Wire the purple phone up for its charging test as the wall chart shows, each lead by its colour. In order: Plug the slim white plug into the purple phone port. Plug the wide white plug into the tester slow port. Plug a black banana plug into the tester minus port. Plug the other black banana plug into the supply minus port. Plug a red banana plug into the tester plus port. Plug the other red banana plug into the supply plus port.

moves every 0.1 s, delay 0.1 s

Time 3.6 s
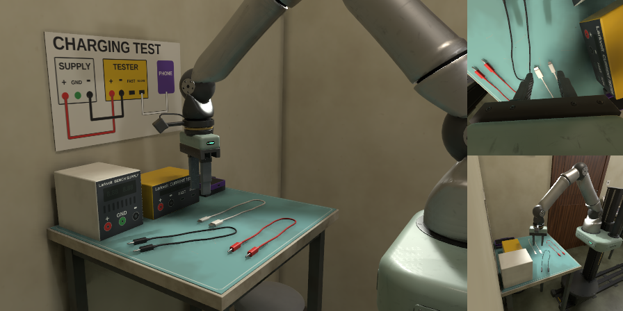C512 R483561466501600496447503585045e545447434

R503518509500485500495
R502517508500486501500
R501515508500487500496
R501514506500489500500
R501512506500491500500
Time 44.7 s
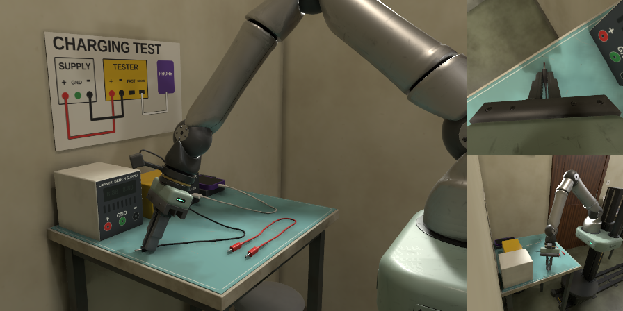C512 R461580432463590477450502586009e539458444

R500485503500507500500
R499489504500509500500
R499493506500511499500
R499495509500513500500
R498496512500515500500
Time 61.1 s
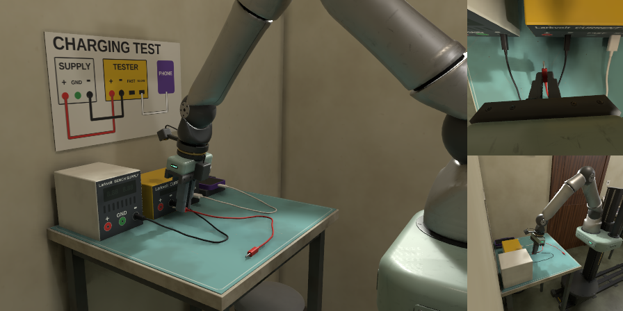C512 R472573466479597508549503587009e532453420

R486504511501503500500
R487504509501502500500
R492503505500501500500
R498500502
hold
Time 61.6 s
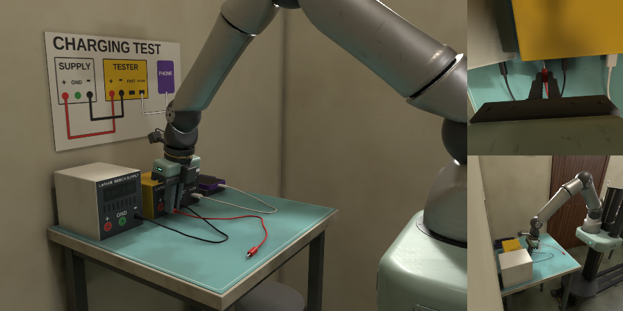C512 R465575471480598510555502584009e526459421

hold
R499500501
R498499502
R498499502
R498500502
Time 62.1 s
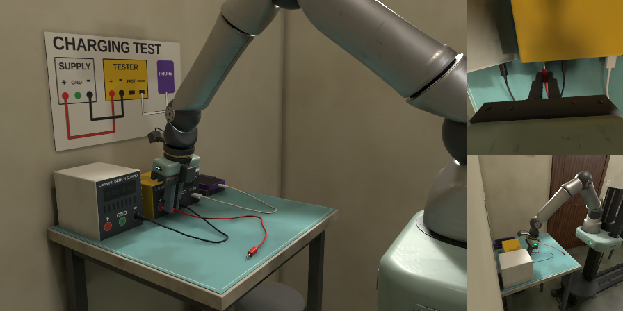C512 R465575472480597510555502584009e526459422

R498501502
R498501502
R498500502
R497499502
hold
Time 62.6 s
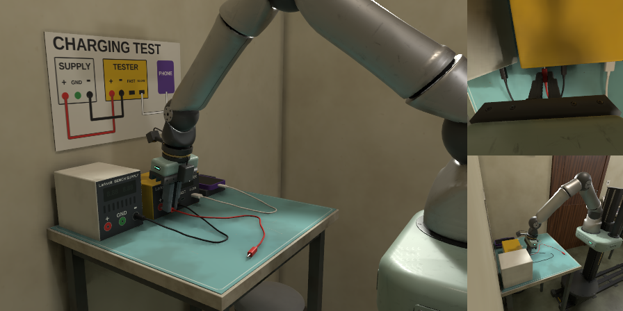C512 R464575472480598510555502584009e526460422

hold
hold
R498500502
R497500502
R497500503
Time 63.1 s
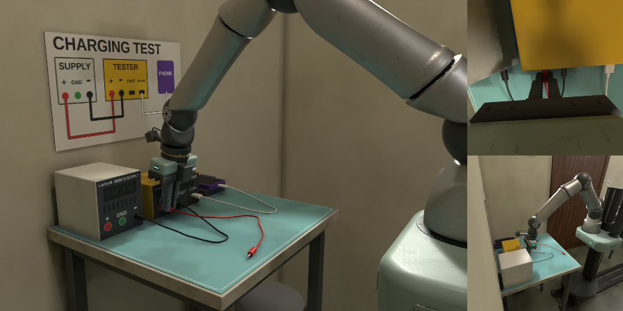C512 R463575473480598510555502584009e525460422

R497500503
R496500503e497503498
R495500504
R495500505
R494500505
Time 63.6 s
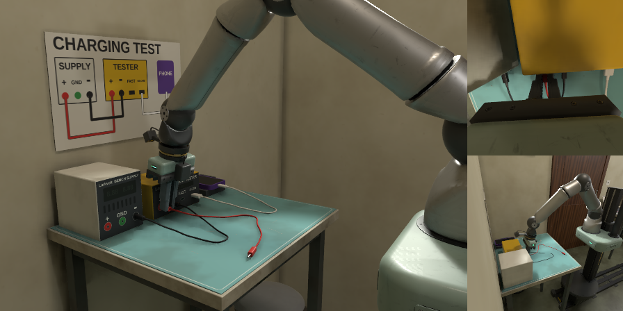C512 R462575474481598509555502584009e524462422

R494500505
R495500504
R494500505
R493500505
hold
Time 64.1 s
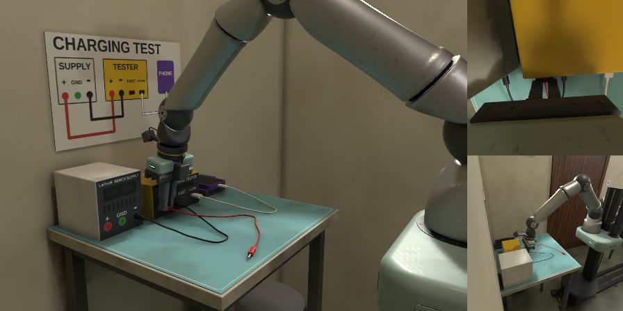C512 R461575474482598509555503584009e524463423

R493500506
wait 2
R494500505
R495500504
R497500503
R498500502
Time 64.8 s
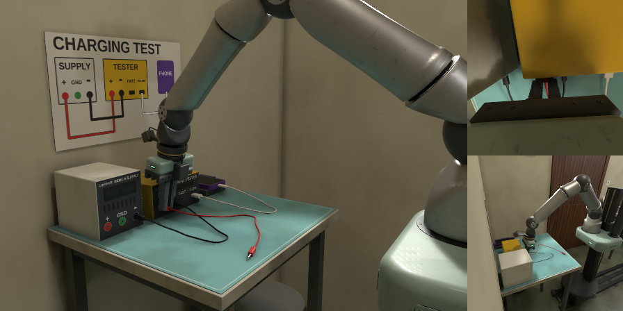C512 R461575474481598509555503584009e524463423

R499500501
R500499501
hold
R501499500
hold
hold
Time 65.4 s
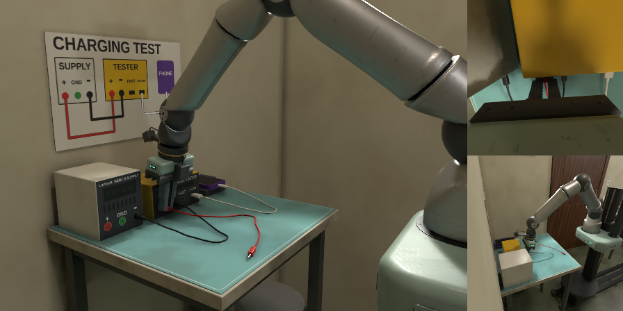C512 R461575474480598510555502584009e524462422

hold
R502499499
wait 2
R502499499500501500514
R501499500500501500512
hold
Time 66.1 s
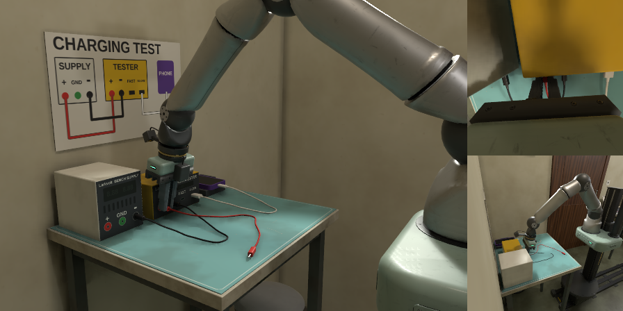C512 R461575474480597510555502583009e524461422

hold
hold
hold
hold
hold
R502490499
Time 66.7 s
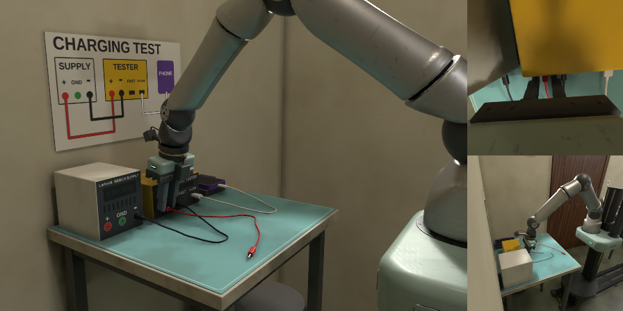C512 R462574474480597511555502583021e525461422

R505481498500499500503
R507480495500498500500
R508486494500496500500
R508491492500492501500
R508494492500489501500
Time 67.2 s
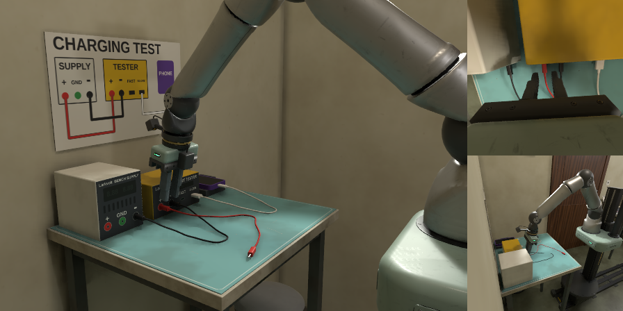C512 R464567472480597510553502585024e529456420

R510496491500487501500
R511496489500486502504
R512496488500485502500
R511497487500485501497
R512498485500484501500
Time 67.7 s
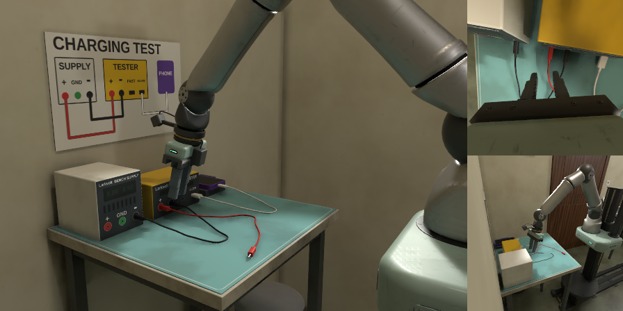C512 R470564467475597505530503595028e537449424

R513498484500484502500
R514497484500483502500
R514498484500483502500
R514498483500483502500
R515498482500483502500
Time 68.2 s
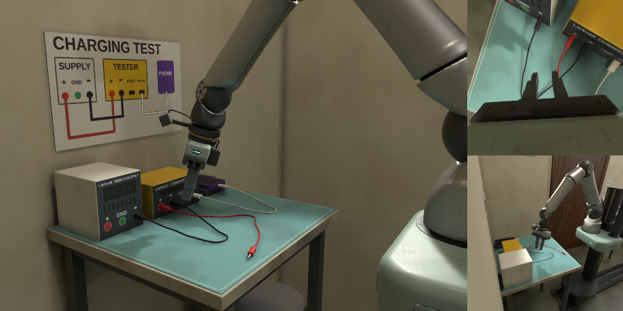C512 R478563459471596497499503600025e546443427

R515499483500482502500
R516500484500482502500
R516499485499482502500e514495507
R516499486498482502500
R517501486498483502500
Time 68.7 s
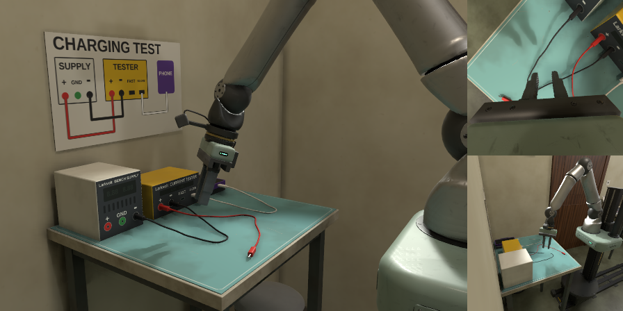C512 R486563450470595487465502594025e555439432

R518501485498483502500
R518501484498483502500
R518502485498483501500
R518503486498483501500
R517504487498483502500
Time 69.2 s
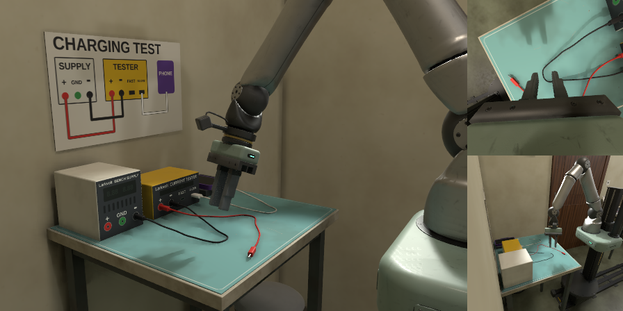C512 R496563443474593474436503577025e563438437

R517505488498484502500
R516504488499485501500
R514504488499485501500
R513504489498486501500
R512506490498487501500
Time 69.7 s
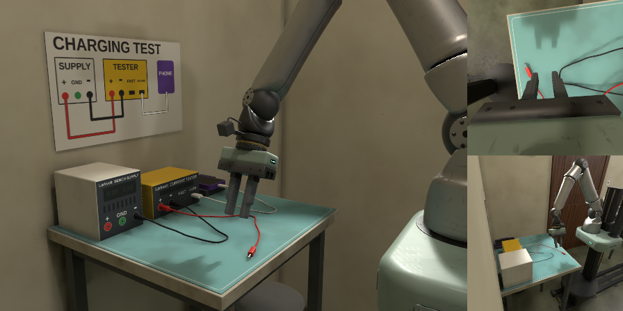C512 R504566436480591465416503554025e566438441

R511506490499487502500
R510507491499488501500
R509509491499490500500
R506515491499491500500
R505519493500493500500
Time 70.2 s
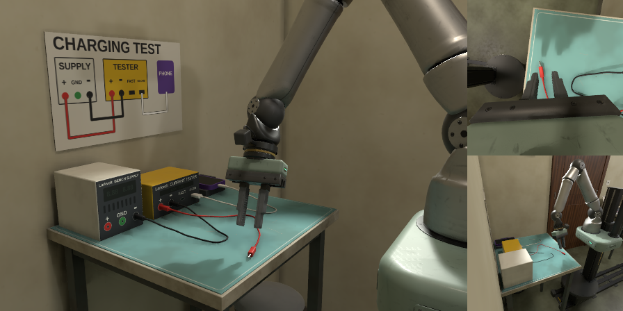C512 R510569431487590459406502533025e566440445

R502513496500496500500
R501504498
hold
hold
R500503500
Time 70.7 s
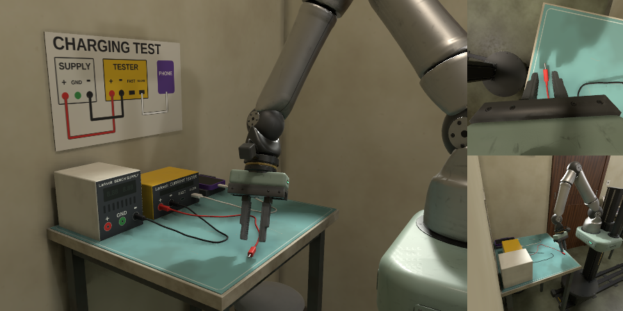C512 R511575429490590457404502527025e563444449

R500507500501500500503
R499509500
R499508500500500500496
R499508500
R499508500
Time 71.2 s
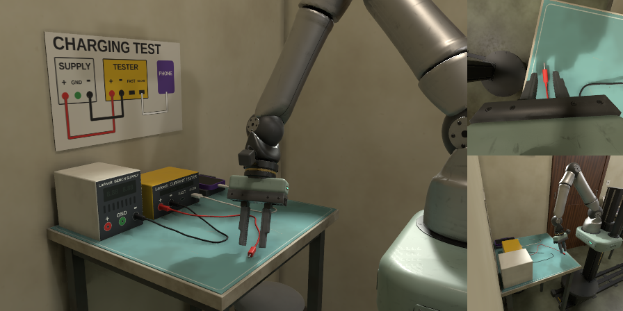C512 R511578429490590458404502527023e561446451

R500505500
hold
hold
hold
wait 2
R500500500500500500479
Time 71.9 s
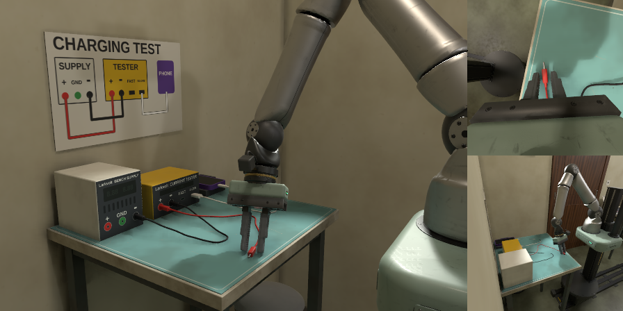C512 R511580429490590458404502527021e560448452

hold
hold
hold
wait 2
R498492500500502500500
R497484501500504500500
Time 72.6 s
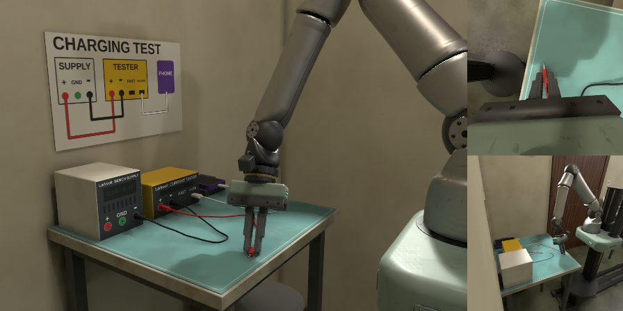C512 R511580429490590458404502527009e560448452

R498481501500506500500e510486485
R497483501500507500500
R495487501500509500500
R494491502499511500500
R491493502499513500500
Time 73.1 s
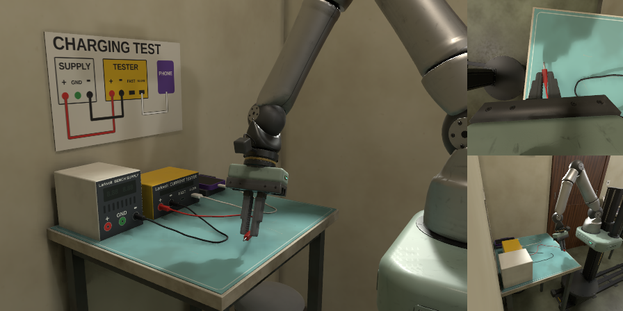C512 R509572430485590460408502538009e565441446

R488493501500514500500
R485493500500515500500
R484494500500516501500
R481494500500516501500
R478494500500516500500
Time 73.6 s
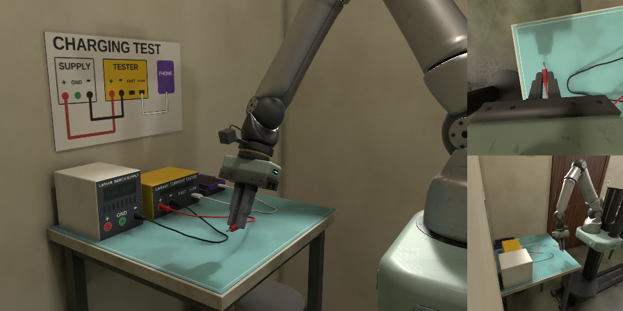C512 R503568430474590464422502562009e566439442

R476495500500517500500
R475496500501518500500
R475497501501518500500
R475497501500518500500
R475498501500518500500
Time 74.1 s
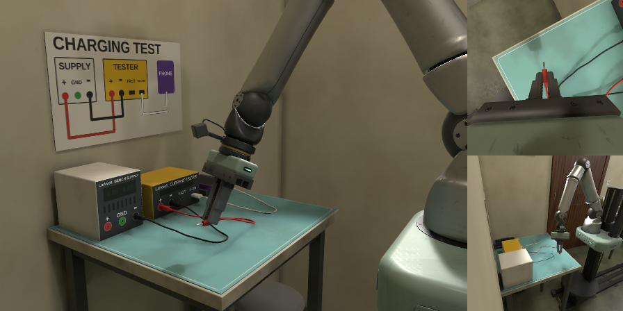C512 R490565429465590475446502584009e560438435

R476500501500518500500
R477501503500519500500
R478501504500518500500
R478502503501518501500
R478504502501518500500
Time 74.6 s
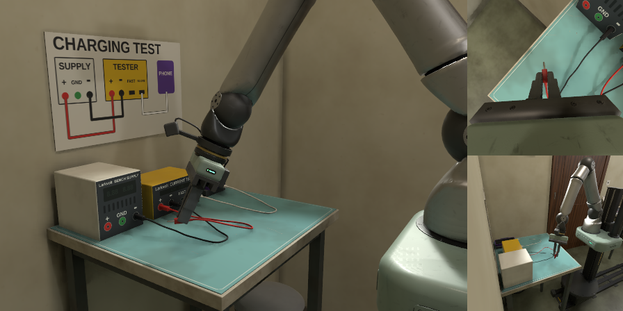C512 R477565430458590488478503598009e552439426

R478504503500518500500
R478504503500518500500
R479505504500517500500
R479505504501517500500
R481506505501517500500
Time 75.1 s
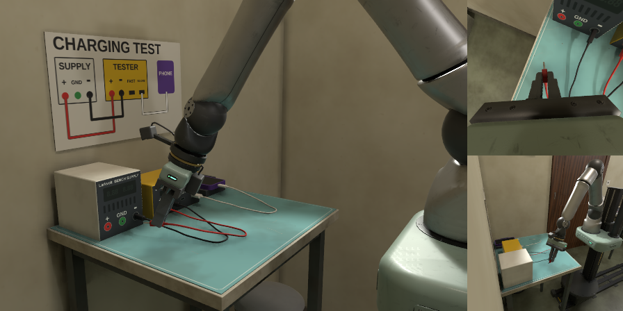C512 R465568431457590503512503599009e540443410

R481507504500516500500
R482507506500515500500
R482506507501514500500
R483505508501513500500
R484506509500512500500
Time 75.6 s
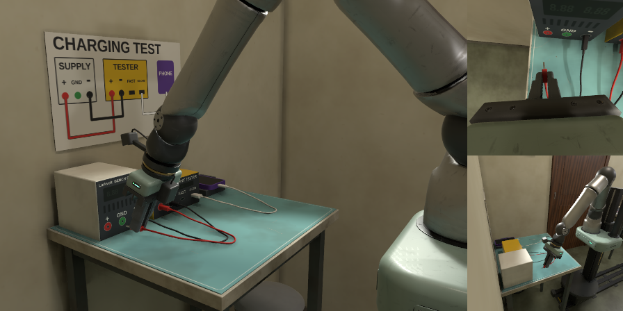C512 R454571434460590516541502591009e529453392

R485506510500508501500e485520487
R485505510500504501500
R485505510500503500500
R487505509500503500500
R492503505
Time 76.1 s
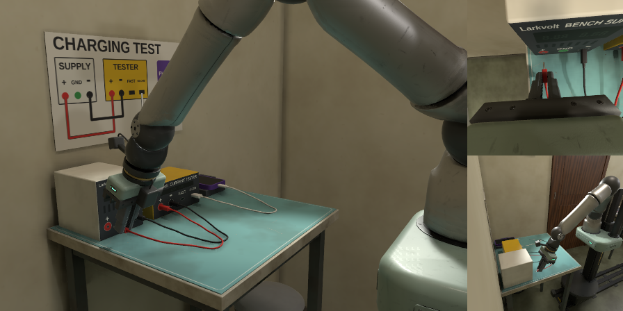C512 R446574439462590521553502585009e522463386

hold
hold
hold
R499499501
R498499501
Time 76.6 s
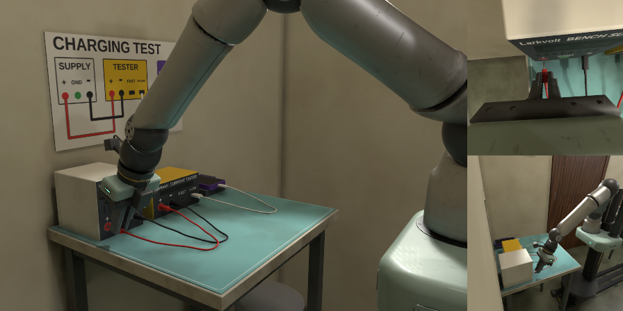C512 R443575440462590522554502584009e520465386

R498500502
hold
R499500502
R498500501
R498500501
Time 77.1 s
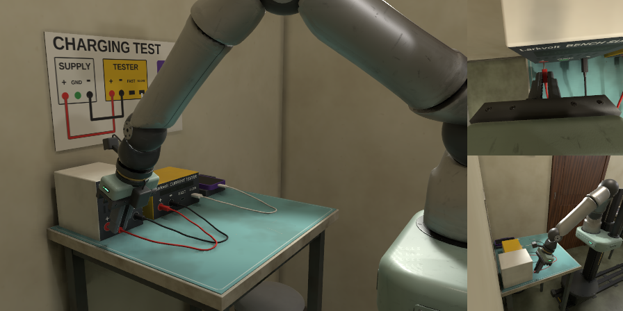C512 R442575441462590522555502584009e520466387

R498500501
hold
R499499501
hold
hold
R498499501
